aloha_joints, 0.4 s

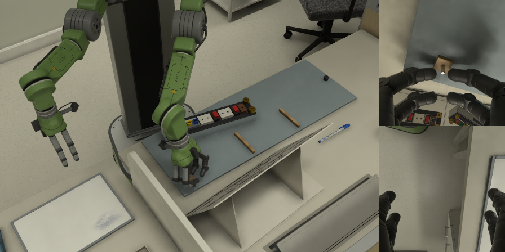R joints 35 -27 92 35 137 123 87, 407 -428 92, 0 0 -100, 97 25 0, 126, tips 18 -74 147, 18 74 147, -18 74 147, -18 -74 147. L joints -32 49 10 22 6 -87 7, 645 -69 26, 28 19 -94, -57 82 0, 13, tips 18 14 131, 18 -15 130, -18 -14 131, -18 15 131. Torso joints 682. Base. Camera 1370 -361 1129, -63 24 -74, 37 93 -2
[-0.567, 0.853, 0.167, 0.385, 0.111, -1.518, 0.117, 0.10, 0.018, 0.014, 0.131, 0.018, -0.015, 0.130, -0.018, -0.014, 0.131, -0.018, 0.015, 0.131, 0.617, -0.477, 1.609, 0.605, 2.398, 2.151, 1.521, 1.00, 0.018, -0.074, 0.147, 0.018, 0.074, 0.147, -0.018, 0.074, 0.147, -0.018, -0.074, 0.147, 0.682, 0.000, 0.000, 0.000]

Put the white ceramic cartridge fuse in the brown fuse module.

[-0.566, 0.861, 0.151, 0.380, 0.104, -1.501, 0.114, 0.09, 0.018, 0.012, 0.131, 0.018, -0.012, 0.130, -0.018, -0.012, 0.131, -0.018, 0.012, 0.131, 0.617, -0.477, 1.609, 0.604, 2.398, 2.151, 1.521, 1.00, 0.018, -0.074, 0.147, 0.018, 0.074, 0.147, -0.018, 0.074, 0.147, -0.018, -0.074, 0.147, 0.682, 0.000, 0.000, 0.000]
